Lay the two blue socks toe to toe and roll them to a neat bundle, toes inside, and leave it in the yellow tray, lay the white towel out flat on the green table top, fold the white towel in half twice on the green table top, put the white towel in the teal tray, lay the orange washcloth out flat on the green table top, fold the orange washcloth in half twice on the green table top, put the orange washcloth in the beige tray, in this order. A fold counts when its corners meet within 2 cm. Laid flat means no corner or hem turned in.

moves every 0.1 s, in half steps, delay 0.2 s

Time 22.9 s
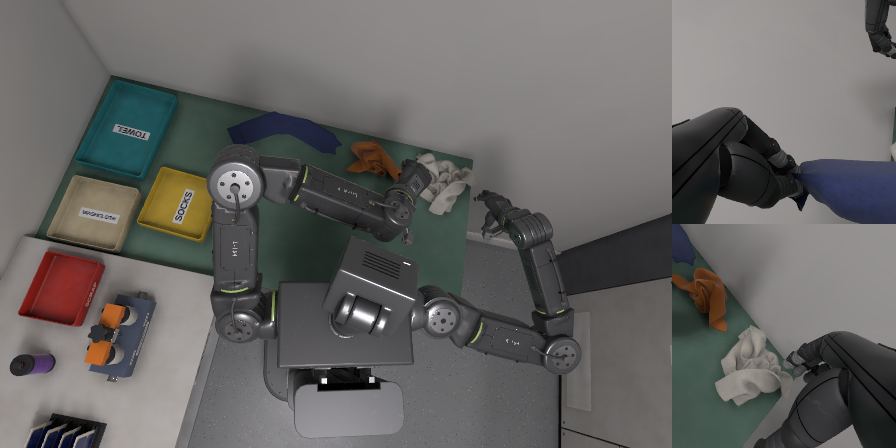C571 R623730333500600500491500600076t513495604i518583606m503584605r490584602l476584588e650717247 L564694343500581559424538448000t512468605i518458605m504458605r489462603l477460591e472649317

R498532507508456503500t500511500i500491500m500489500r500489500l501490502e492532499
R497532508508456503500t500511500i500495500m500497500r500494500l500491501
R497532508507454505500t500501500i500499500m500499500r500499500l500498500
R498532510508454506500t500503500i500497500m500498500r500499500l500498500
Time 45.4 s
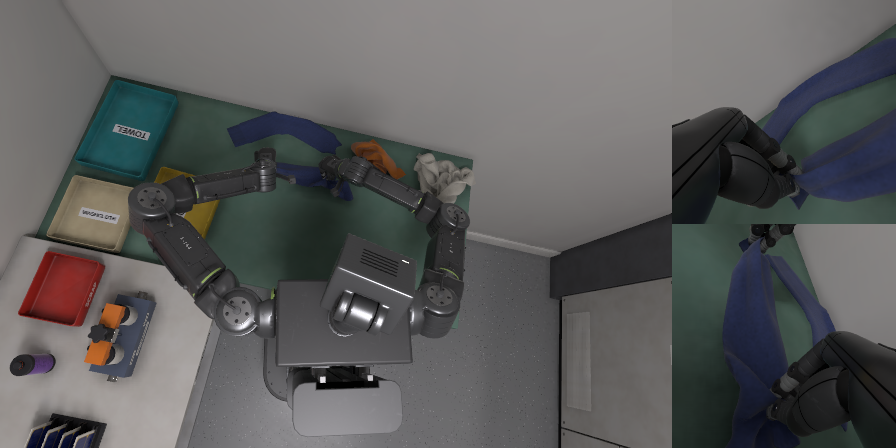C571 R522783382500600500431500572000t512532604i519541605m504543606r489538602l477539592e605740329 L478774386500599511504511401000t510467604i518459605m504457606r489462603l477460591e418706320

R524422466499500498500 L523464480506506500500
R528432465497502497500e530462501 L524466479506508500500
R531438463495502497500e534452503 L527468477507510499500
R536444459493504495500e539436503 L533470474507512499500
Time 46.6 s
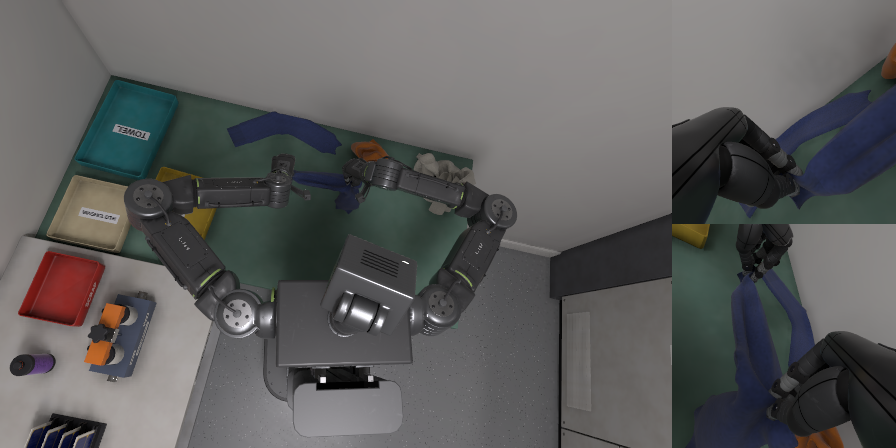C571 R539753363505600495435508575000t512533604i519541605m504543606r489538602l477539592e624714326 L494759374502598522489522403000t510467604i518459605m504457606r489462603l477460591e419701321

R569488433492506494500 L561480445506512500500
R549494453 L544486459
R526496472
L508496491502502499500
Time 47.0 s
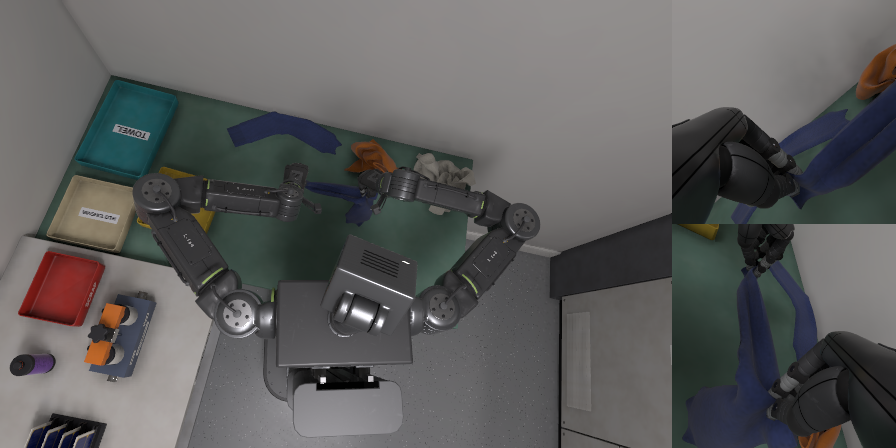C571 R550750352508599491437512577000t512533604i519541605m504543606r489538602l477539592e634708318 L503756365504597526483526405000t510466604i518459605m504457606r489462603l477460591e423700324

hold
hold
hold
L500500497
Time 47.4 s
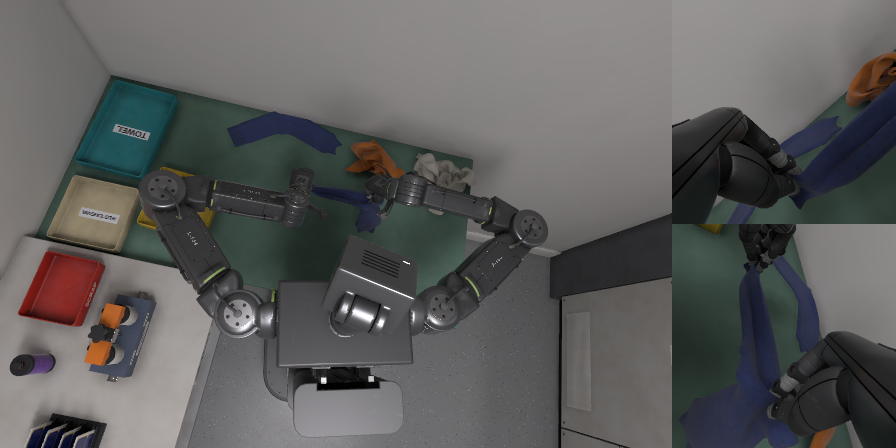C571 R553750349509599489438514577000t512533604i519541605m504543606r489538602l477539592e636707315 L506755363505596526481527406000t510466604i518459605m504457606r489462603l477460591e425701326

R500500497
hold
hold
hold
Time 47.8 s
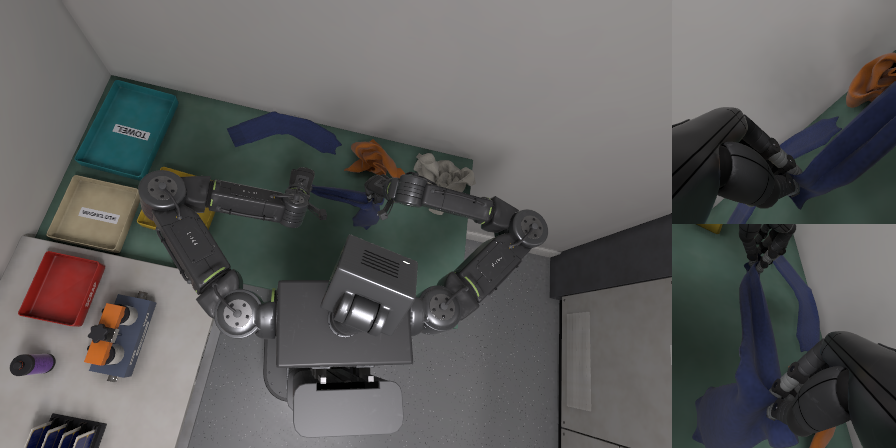C571 R553750349509599489438514577000t512533604i519541605m504543606r489538602l477539592e636707315 L506755363505596526481527406000t510466604i518459605m504457606r489462603l477460591e425701326

hold
hold
hold
hold
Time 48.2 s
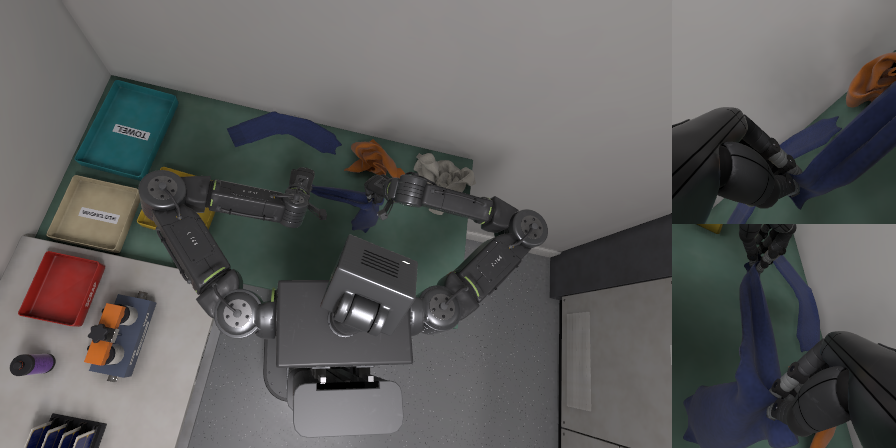C571 R553750349509599489438514577000t512533604i519541605m504543606r489538602l477539592e636707315 L506755363505596526481527406000t510466604i518459605m504457606r489462603l477460591e425701326

hold
hold
hold
hold
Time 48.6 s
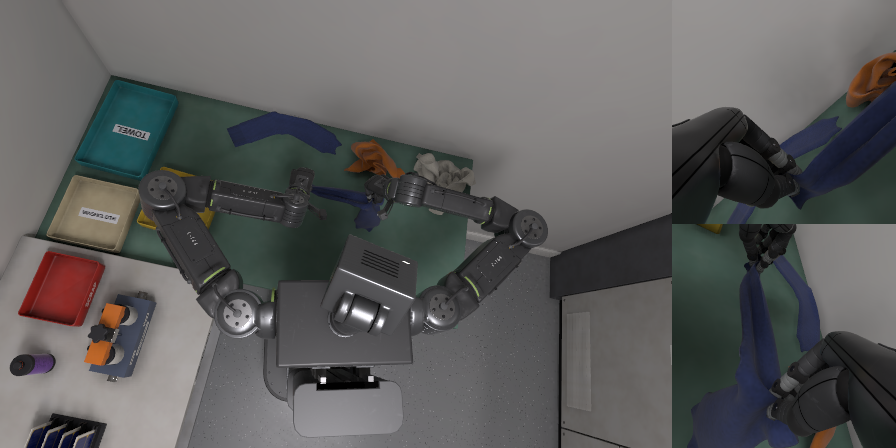C571 R553750349509599489438514577000t512533604i519541605m504543606r489538602l477539592e636707315 L506755363505596526481527406000t510466604i518459605m504457606r489462603l477460591e425701326

hold
hold
hold
hold
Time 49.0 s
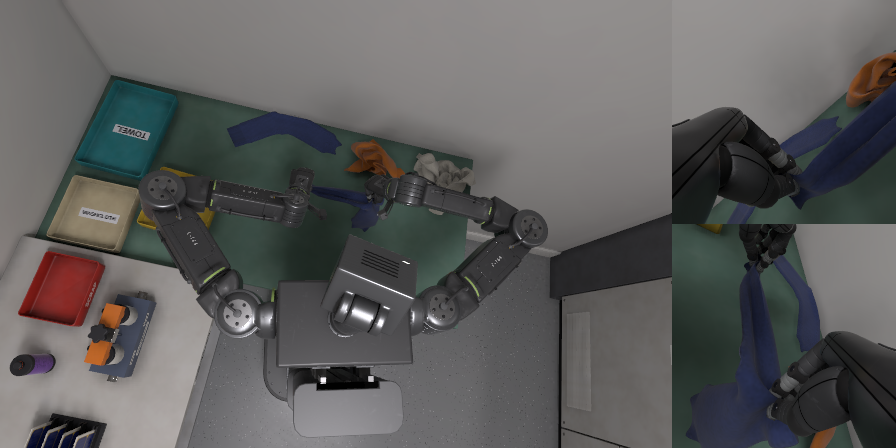C571 R553750349509599489438514577000t512533604i519541605m504543606r489538602l477539592e636707315 L506755363505596526481527406000t510466604i518459605m504457606r489462603l477460591e425701326

hold
hold
hold
hold
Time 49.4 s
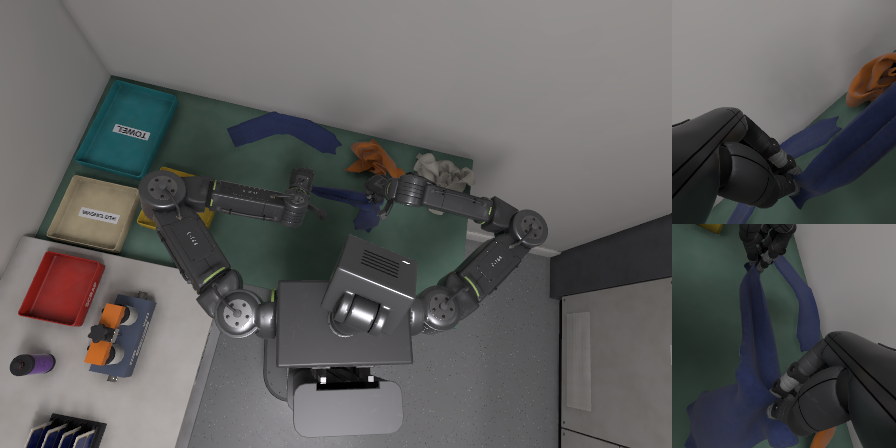C571 R553750349509599489438514577000t512533604i519541605m504543606r489538602l477539592e636707315 L506755363505596526481527406000t510466604i518459605m504457606r489462603l477460591e425701326

hold
hold
hold
hold
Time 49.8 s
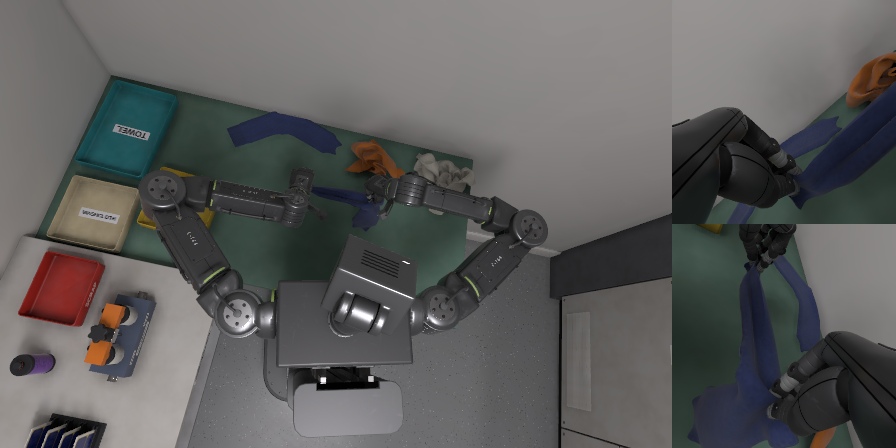C571 R553750349509599489438514577000t512533604i519541605m504543606r489538602l477539592e636707315 L506755363505596526481527406000t510466604i518459605m504457606r489462603l477460591e425701326

hold
hold
hold
hold
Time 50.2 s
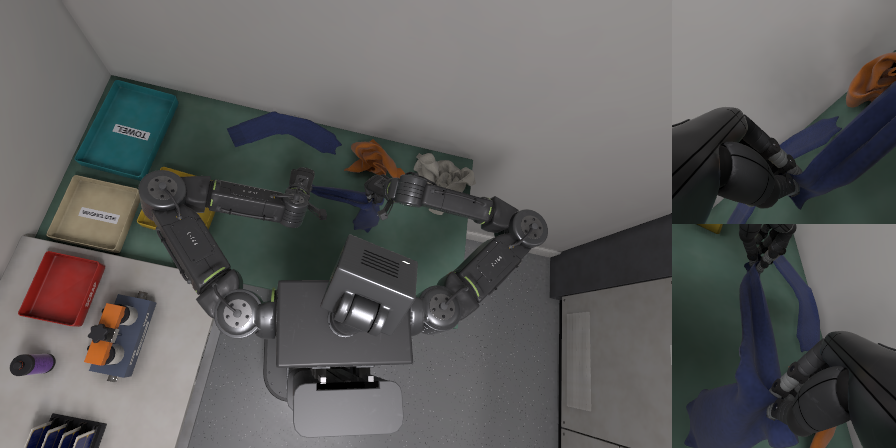C571 R553750349509599489438514577000t512533604i519541605m504543606r489538602l477539592e636707315 L506755363505596526481527406000t510466604i518459605m504457606r489462603l477460591e425701326

hold
hold
hold
hold
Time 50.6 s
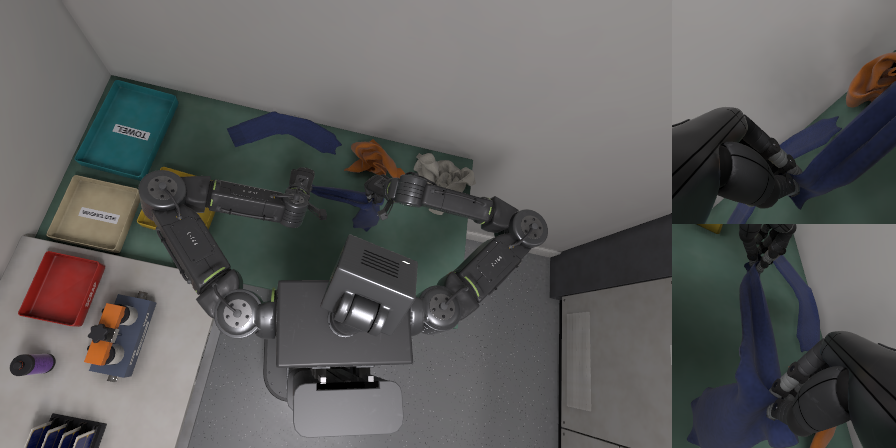C571 R553750349509599489438514577000t512533604i519541605m504543606r489538602l477539592e636707315 L506755363505596526481527406000t510466604i518459605m504457606r489462603l477460591e425701326

hold
hold
hold
hold
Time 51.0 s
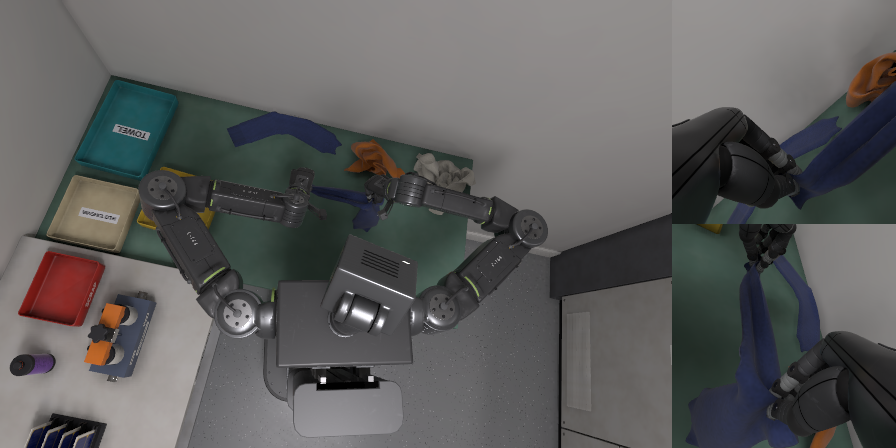C571 R553750349509599489438514577000t512533604i519541605m504543606r489538602l477539592e636707315 L506755363505596526481527406000t510466604i518459605m504457606r489462603l477460591e425701326

R500506500500490500500 L503504495500498500500e508490506
R501514502500480500500e506500495 L505510490498496501500
R503522503500472500500 L506518489498496501500e520492514
R502526506500468500500 L508522491497494500500
R502530509500466500500 L505524493497494500500
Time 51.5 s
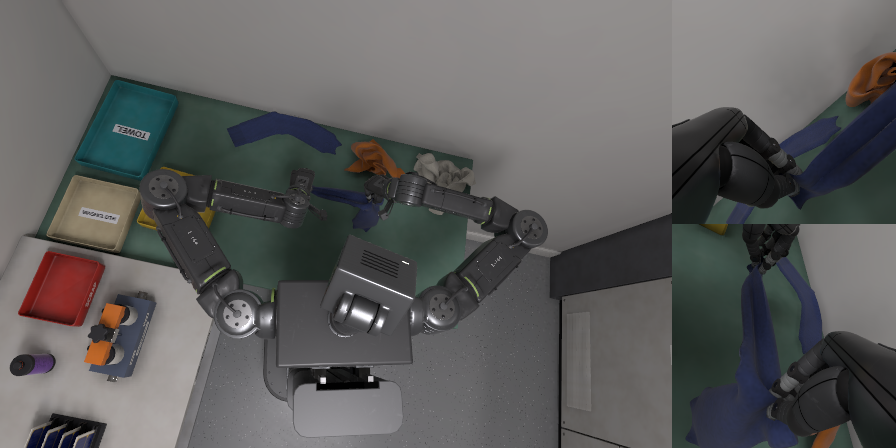C571 R553751349509599489435514574000t512533604i519541605m504543606r489538602l477539592e636708315 L507756362505596526482527405000t510466604i518459605m504457606r489462603l477460591e426700326

R502534511500468500500 L502528496497494500500
R499538514501478502500 L496530501496496501500
R494542518503490503500 L491534508493496501500
R488546523504500505500 L483540517493496501500
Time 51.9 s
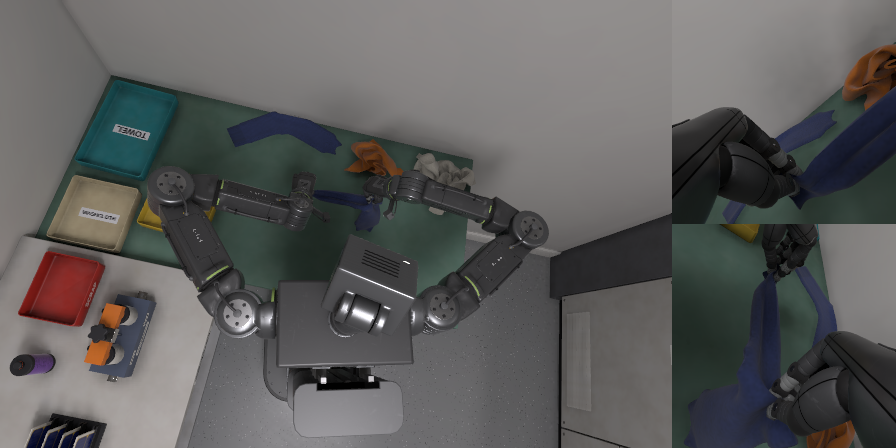C571 R554755351511599491422514561000t512533604i519541605m504543606r489538602l477539592e637708314 L508759361504597525485525404000t510466604i518459605m504457606r489462603l477460591e429701328

R482550528505504506500 L476544524491496502500
R475552532505506506500 L468548533491496502500
R470556536505506506500 L463548537491498502500
R469558537504508505500 L461546541492498499500
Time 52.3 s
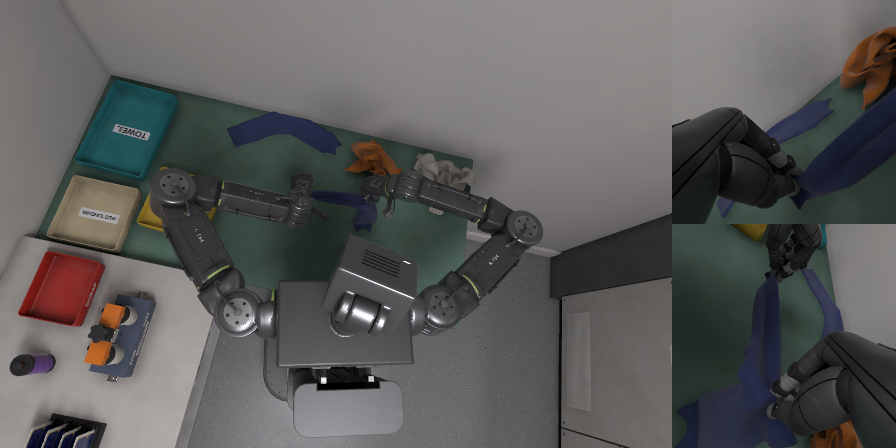C571 R552763355510599493420512559000t512533604i519541605m504543606r489538602l477539592e635712315 L506766364503598521487521403000t510466604i518459605m504457606r489462603l477460591e428704328

R469558537504508505500 L461544541492498499500e487508490
R468556536505510503500 L463542540492498499500
R469552535505514503500 L467542539491500502500
R469550532507516505500 L469540537491502502500
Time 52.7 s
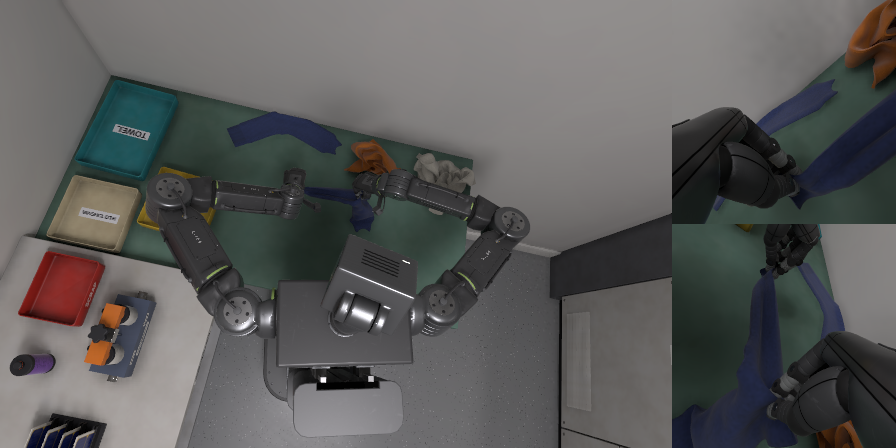C571 R548772361507600494422509562000t512533604i519541605m504543606r489538602l477539592e631717319 L500773370502599516488516402000t510466604i518459605m504457606r489462603l477460591e426707326

R471548530507518505500 L466540537491504502500
R469548529505518503500 L465540536490504501500
R468546527504518505500 L465538536490504501500
R465544527504518505500 L465538536490504501500
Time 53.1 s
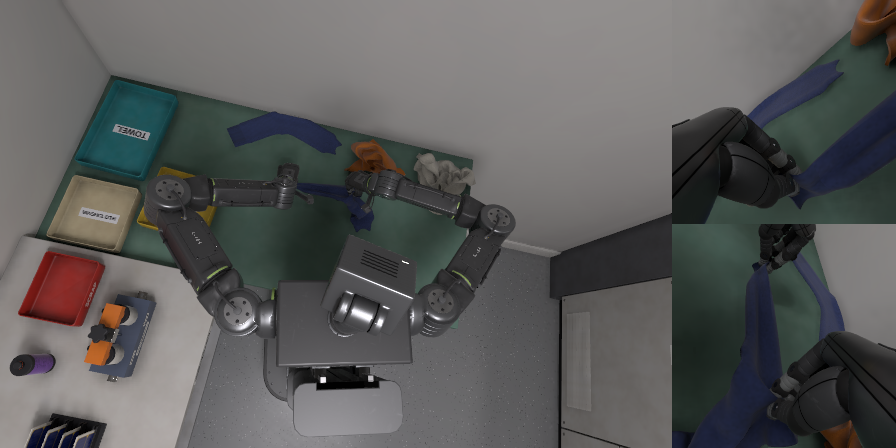C571 R543780367504600496427506568000t512533604i519541605m504543606r489538602l477539592e626724322 L495780376501599511487511401000t510466604i518459605m504457606r489462603l477460591e425708326

R465542527505518503500 L463536537491504502500e507502505
R464542526505518503500 L466536537491504502500
R467540526505518503500 L469532537491504502500
R476530518 L478522527
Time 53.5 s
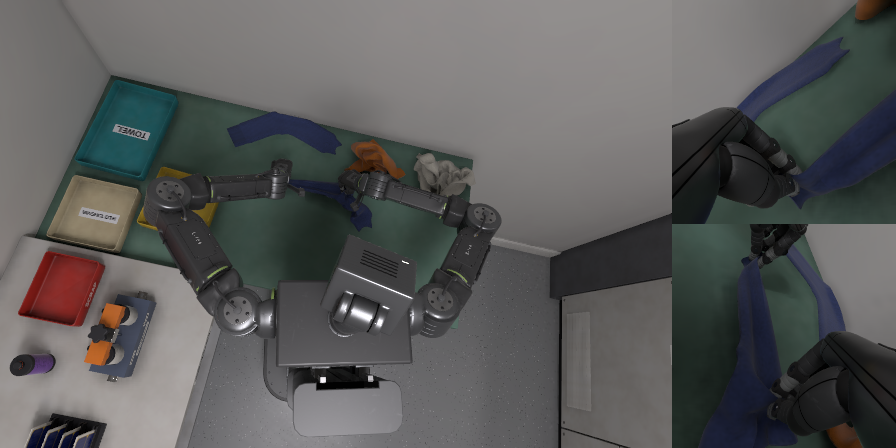C571 R537788372502600498434503575000t511533604i519541605m504543606r489538602l477539592e620729325 L489787382500600505485505401000t510466604i518459605m504457606r489462603l477460591e425709326

hold
L495502504500500500500
R499500498501502502500
hold
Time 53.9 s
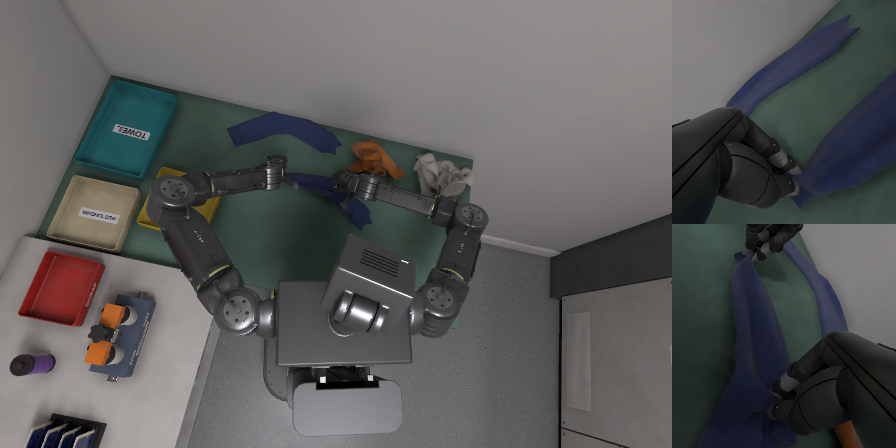C571 R533793375501600499439501579000t511533604i519541605m504543606r489538602l477539592e615734327 L485791387500600501483501401000t510466604i518459605m504457606r489462603l477460591e426709327

hold
hold
Rt508539474i495476485l500501500
Rt505528485i497486493m500495496r499508502l497507501
Rt502501499i500509501m499512500r499518502l497519502
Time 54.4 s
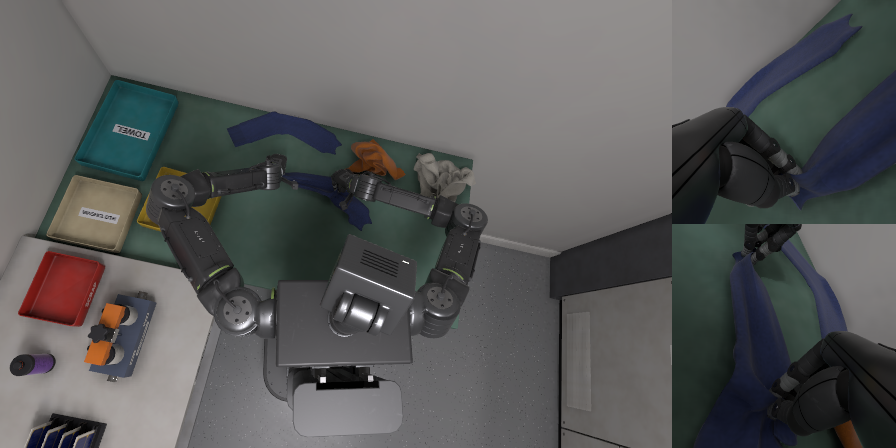C571 R533794375500600500440500580000t511533604i519541605m504543606r489538602l477539592e615734327 L485791387500600501483501401000t510466604i518459605m504457606r489462603l477460591e426710327

Rt501479501i500521501m499520500r500526500l499524501
Rt502474501i499524500m499523499r501523499l502522499
Rt501476500i498522498r501513498
Rt500490500i499510499m500507500r501506499l502507498
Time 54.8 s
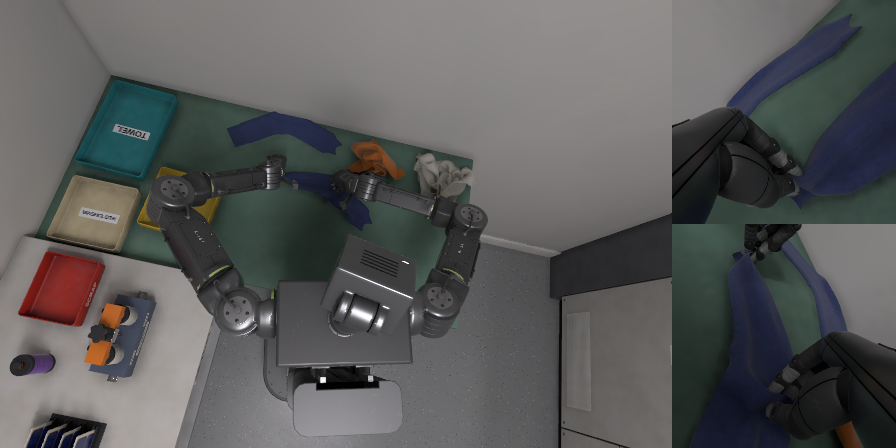C571 R533794375500600500440500580018t512525604i519554606m503558606r489559603l475560594e615734326 L485791387500600501483501401000t510466604i518459605m504457606r489462603l477460591e426710327

Rt500498500
Ri500499500
Ri500499500m500499500
hold
R502490499501500502500
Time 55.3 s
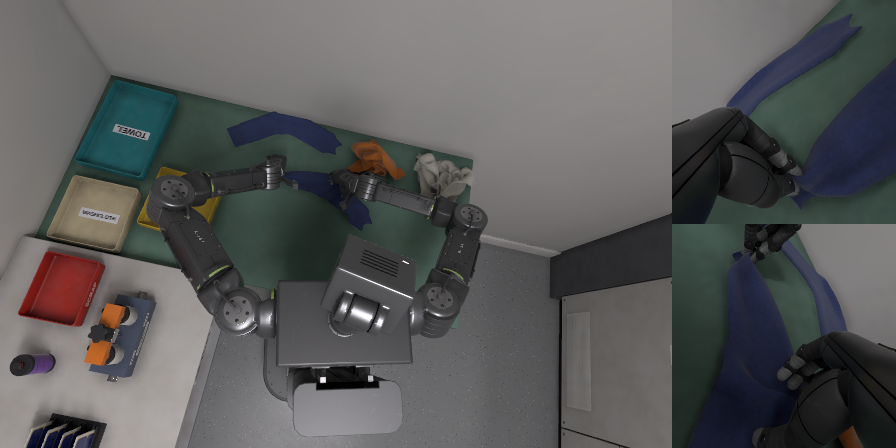C571 R533794375500600500440500580046t513510604i518568605m503568605r490568602l477570591e615734326 L485791387500600501483501401000t510466604i518459605m504457606r489462603l477460591e426710327

R503482500504498502500
R506466500505498503500e513482500
R507454502507496505500
R508440503507496505500 L497500500
R508432506507496505500 L496500501
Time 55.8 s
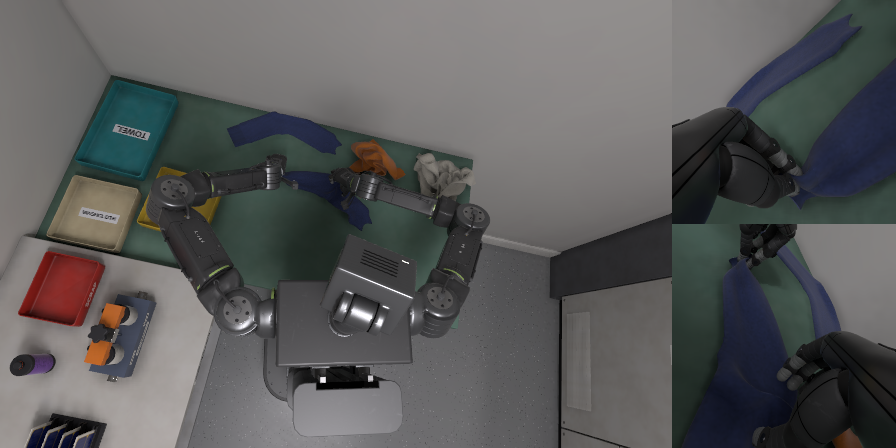C571 R533790376499600502439498579045t513510604i518568605m503568605r490568602l477570591e616733326 L485791387500600501483501401000t510466604i518459605m504457606r489462603l477460591e426710327

R507428508507498505500 L490500503
R505432509507498505500 L485500505
R505440512505496506500 L480500507
R505448515507496508500 L475502511
